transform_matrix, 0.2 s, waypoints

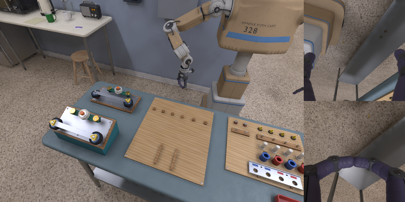R 216 -411 853, 1 -1 -100, 83 56 0, 0, tips 0 -8 130, 0 4 131. L 293 342 934, 9 -24 -97, 94 34 0, 126, tips 0 75 146, 0 -74 147. Base. Camera 1181 -446 1653, -69 -13 -71, -19 98 0
right matrix: -0.564 0.826 0.009 0.216 0.826 0.564 -0.007 -0.411 -0.011 0.003 -1.000 0.853; gripper: 0.000; thumb: 0.000 -0.008 0.130; index: 0.000 0.004 0.131
left matrix: -0.326 0.942 0.085 0.293 0.910 0.337 -0.244 0.342 -0.258 -0.002 -0.966 0.934; gripper: 0.126; thumb: 0.000 0.075 0.146; index: 0.000 -0.074 0.147
base: 0.000 0.000 0.000

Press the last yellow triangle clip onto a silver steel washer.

right matrix: -0.564 0.826 0.010 0.215 0.826 0.564 -0.005 -0.412 -0.009 0.005 -1.000 0.853; thumb: 0.000 -0.005 0.128; index: 0.000 -0.001 0.128
left matrix: -0.326 0.942 0.086 0.292 0.910 0.337 -0.242 0.342 -0.257 -0.001 -0.966 0.934
base: 0.016 0.044 -0.003
